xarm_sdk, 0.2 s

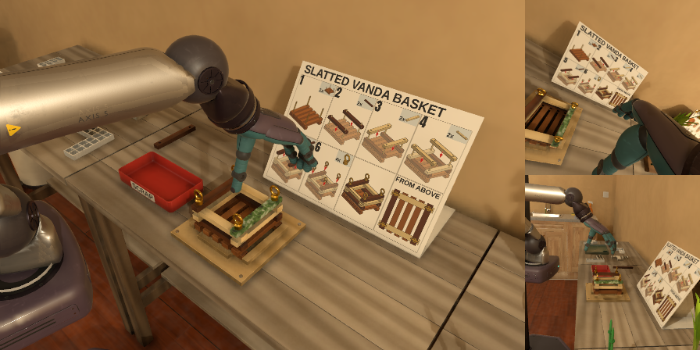R 439 -195 261, 0 0 -100, 100 0 0, 96, tips 15 -12 123, 21 106 124, 4 106 125, -13 107 122, -28 104 102. Base. Camera 120 -633 672, 46 65 -61, 81 -58 -1
arm.set_servo_cartesian([438.7, -194.6, 261.0, -180.0, 0.0, 90.0])
arm.set_gripper_position(850)
arm.move_thumb(14.9, -11.9, 123.1)
arm.move_index(21.1, 105.6, 124.3)
arm.move_middle(3.9, 106.2, 125.3)
arm.move_ring(-12.6, 106.7, 121.6)
arm.move_little(-28.2, 104.3, 102.2)
base.move(0.0, 0.0, 0.0)

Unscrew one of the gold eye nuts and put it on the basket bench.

arm.set_servo_cartesian([439.1, -195.1, 260.7, -180.0, 0.0, 90.0])
